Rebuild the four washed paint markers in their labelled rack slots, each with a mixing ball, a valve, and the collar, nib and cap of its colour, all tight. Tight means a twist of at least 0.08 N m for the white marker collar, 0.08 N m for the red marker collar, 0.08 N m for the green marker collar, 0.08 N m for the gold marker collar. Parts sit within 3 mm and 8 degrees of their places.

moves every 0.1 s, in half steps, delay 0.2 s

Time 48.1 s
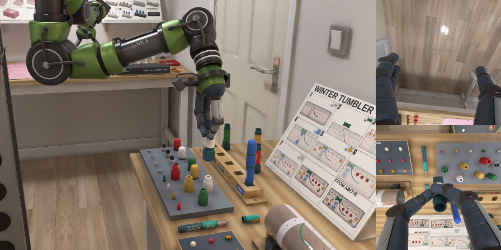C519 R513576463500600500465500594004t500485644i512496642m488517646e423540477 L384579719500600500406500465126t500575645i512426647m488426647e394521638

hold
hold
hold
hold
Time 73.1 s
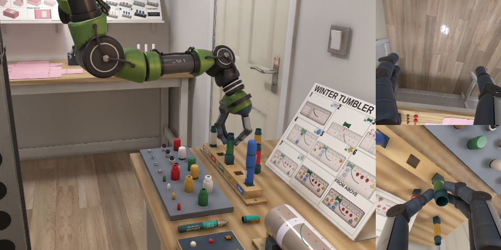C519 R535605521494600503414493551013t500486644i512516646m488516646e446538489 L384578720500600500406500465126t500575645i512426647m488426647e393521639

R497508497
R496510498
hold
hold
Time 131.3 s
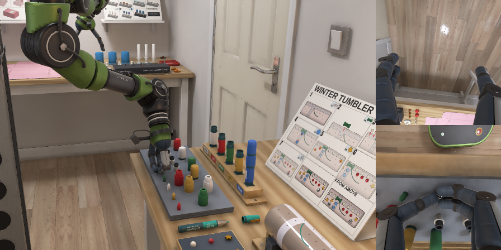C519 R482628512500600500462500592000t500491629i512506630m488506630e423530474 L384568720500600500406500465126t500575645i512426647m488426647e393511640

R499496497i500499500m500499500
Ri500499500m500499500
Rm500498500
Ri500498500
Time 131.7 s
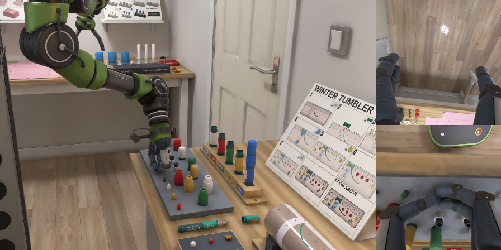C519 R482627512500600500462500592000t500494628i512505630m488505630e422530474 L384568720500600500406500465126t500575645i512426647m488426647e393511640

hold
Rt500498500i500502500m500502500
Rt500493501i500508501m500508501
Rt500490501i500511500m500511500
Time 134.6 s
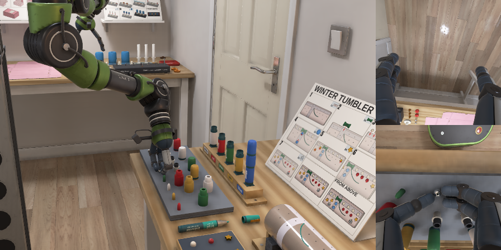C519 R483628513500600500462500592008t500486629i512512631m488512631e424530475 L384568720500600500406500465126t500575645i512426647m488426647e393511640

Rt500503498i500497498m500497498
hold
Rm500498499
hold
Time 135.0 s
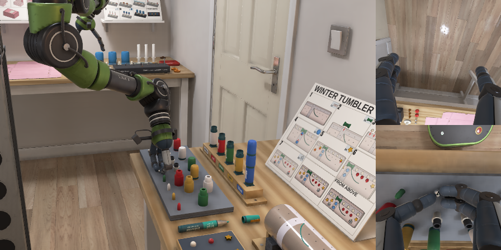C519 R483628513500600500462500592004t500488628i512510630m488509630e424530475 L384568720500600500406500465126t500575645i512426647m488426647e393511640

hold
R499496497
R499492497
R498490499
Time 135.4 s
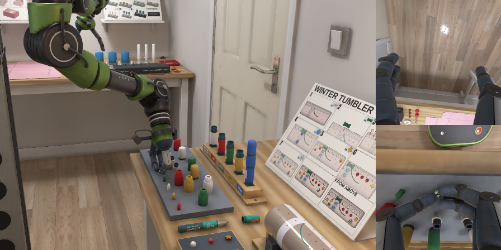C519 R483628513500600500462500592003t500489628i512510630m488508629e424530475 L384568720500600500406500465126t500575645i512426647m488426647e393511640

R498490499
R498492499
hold
hold
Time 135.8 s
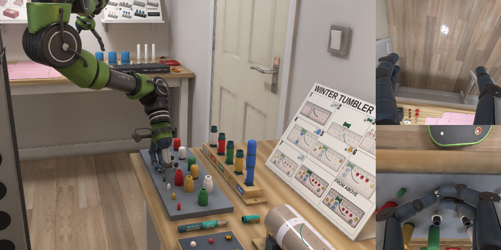C519 R483627513500600500462500592003t500489628i512510630m488508629e423530475 L384568720500600500406500465126t500575645i512426647m488426647e393511639

hold
R499490497
R499480497
R499468497
R499462497
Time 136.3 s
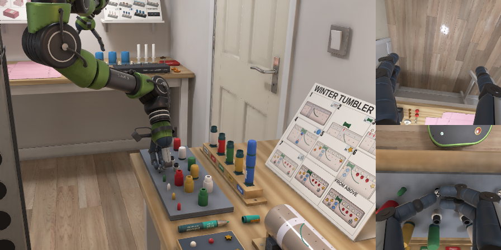C519 R483626513500600500462500592003t500489628i512510630m488508629e423530474 L384568720500600500406500465126t500575645i512426647m488426647e393511639

R502454496
R504450495
R518446494500494500500
R529448493500486500500
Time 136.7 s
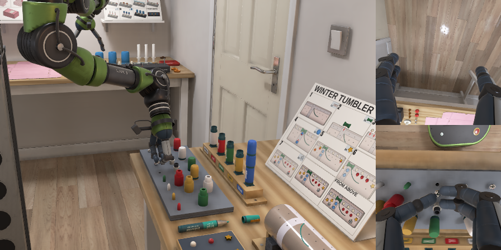C519 R483620513500600500462500592003t500489628i512510630m488508629e421530472 L384568720500600500406500465126t500575645i512426647m488426647e393511639

R543452490500480500500
R553458488500478500500
R563466486500476500500
R569470486500476500500
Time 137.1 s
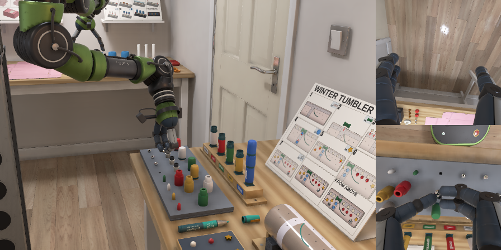C519 R488611512500600500456500590003t500489628i512510630m488508629e419530472 L384568720500600500406500465126t500575645i512426647m488426647e393511640

R574470486501474498500
R575468487501474498500
R575470487499474497500
R575472487498474499500
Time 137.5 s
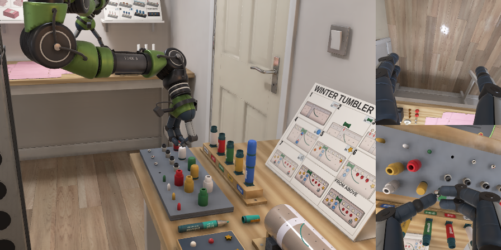C519 R499605511499600500443499582003t500489628i512510630m488508629e422530475 L384568720500600500406500465126t500575645i512426647m488426647e393511640

R576474485498474499500
R578476486501474498500
R577482487501476498500
R575490488501476498500
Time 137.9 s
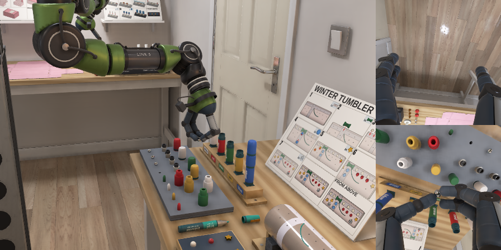C519 R513601509499600500431500572003t500489628i512510630m488508629e427531479 L384568720500600500406500465126t500575645i512426647m488426647e393511640

R571496491501478498500
R567500492500480500500
R560504493500486500500
R555506493
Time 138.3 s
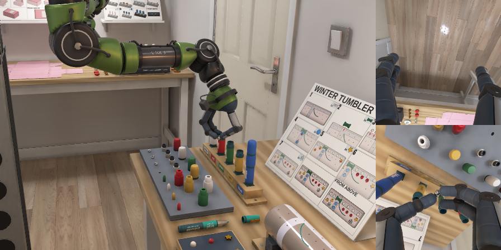C519 R526598507500600500421500561003t500489628i512510630m488508629e434530482 L384568720500600500406500465126t500575645i512426647m488426647e393511639

R546510494
R540512493
R527516494
R512518497
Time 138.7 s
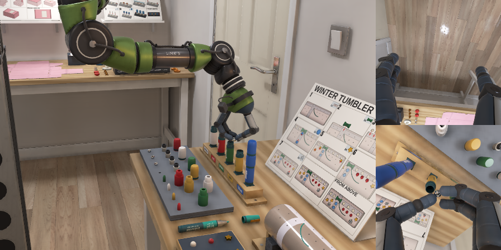C519 R536600506499600500417499556003t500489628i512510630m488508629e443529485 L384568720500600500406500465126t500575645i512426647m488426647e393511639

R503514497
R499508497
hold
R499500497501500498500
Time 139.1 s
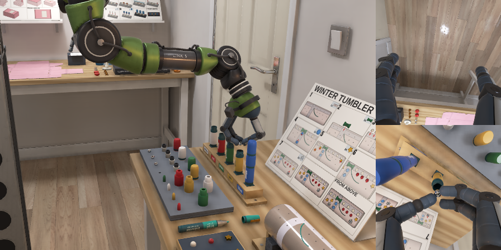C519 R540603506499600500418499557003t500489628i512510630m488508629e446528486 L384568720500600500406500465126t500575645i512426647m488426647e393511639

hold
hold
R498504499
R498508499
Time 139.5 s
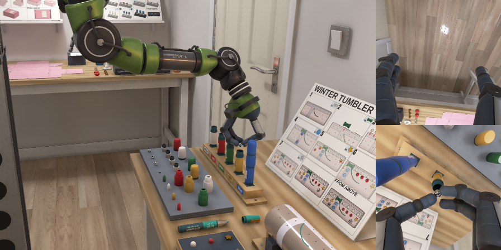C519 R540603506500600500417500557003t500489628i512510630m488508629e446529486 L384568720500600500406500465126t500575645i512426647m488426647e393511639

R498512499
R499512497
R499510497
Rt500501500
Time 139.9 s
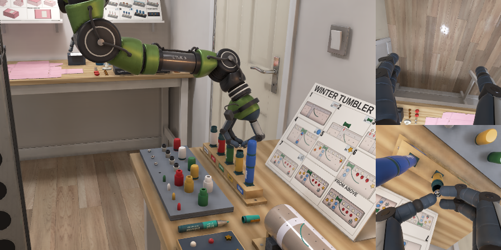C519 R540605506500600500417500556003t500489628i512510630m488508629e446528486 L384568720500600500406500465126t500575645i512426647m488426647e393511639

Ri500499500
Rt500499500i500501500m500501500
Rt500498500i500502500m500502500
Rt500496500i500504500m500504500
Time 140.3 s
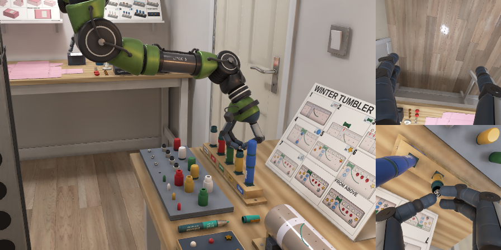C519 R540606506500600500418500557003t500489628i512510630m488508629e447528486 L384568720500600500406500465126t500575645i512426647m488426647e393511639

Ri500505500m500506500
Rt500497501m500506501
Rt500498501
Rt500498501
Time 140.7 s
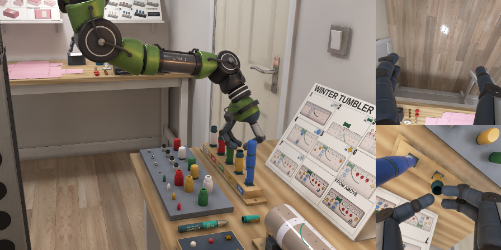C519 R540606506500600500418500557011t500485628i512514630m488512629e447528486 L384568720500600500406500465126t500575645i512426647m488426647e393511639

Rm500501501
Rm500501501
hold
hold
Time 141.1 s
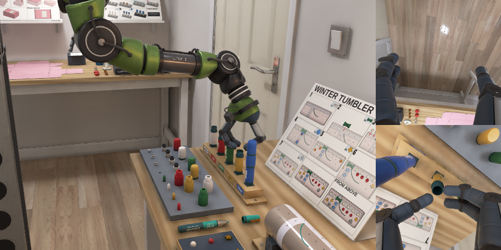C519 R540606506500600500418500557015t500483629i512516630m488516631e446528486 L384568720500600500406500465126t500575645i512426647m488426647e393511639

R499488497
R496476498
R487472501
R472474505
R456482512500506500500
R444488515500512500500
